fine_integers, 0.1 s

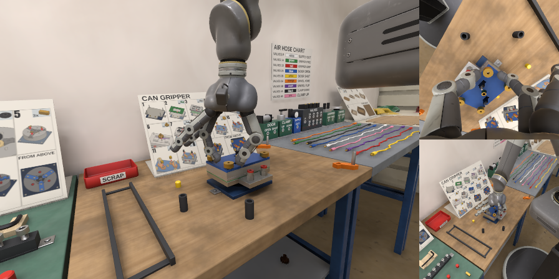R 354 242 106, 5 7 -100, 52 85 9, 34, tips 0 -30 176, 30 125 157, 0 28 178, -30 123 158. Base. Camera -57 367 241, 96 -19 -22, -21 -98 -6
35426,24198,10568,8441,29982,1306,3435,0,-2982,17578,3034,12457,15664,0,2782,17836,-3034,12318,15842,0,0,0

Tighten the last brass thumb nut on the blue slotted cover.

35439,24135,9855,8459,29974,1311,3386,0,-2950,17573,3034,12435,15685,0,2799,17845,-3034,12541,15684,-3,1,-3
